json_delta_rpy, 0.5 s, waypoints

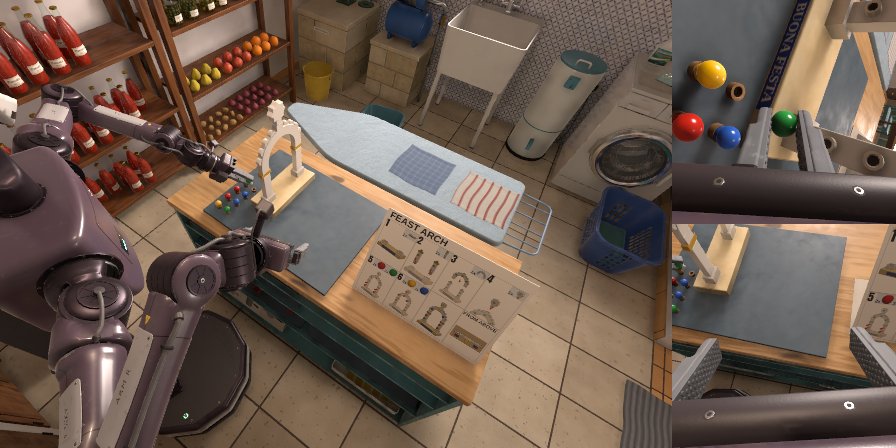R 412 -252 372, 58 41 -71, 57 -82 0, 110. L 532 203 88, 67 -41 -62, 44 -44 78, 20. Base. Camera 254 -610 968, 39 44 -81, 80 -60 6

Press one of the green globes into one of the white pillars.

{"right": {"position": {"x": 0.2, "y": -0.2, "z": 0.0}}, "left": {"position": {"x": -0.7, "y": -5.4, "z": 5.9}, "rotation": {"roll": -20.1, "pitch": 1.8, "yaw": 7.3}, "grip": 0.00}, "base": {"forward": -0.2, "left": 0.3, "turn_left": 0.0}}
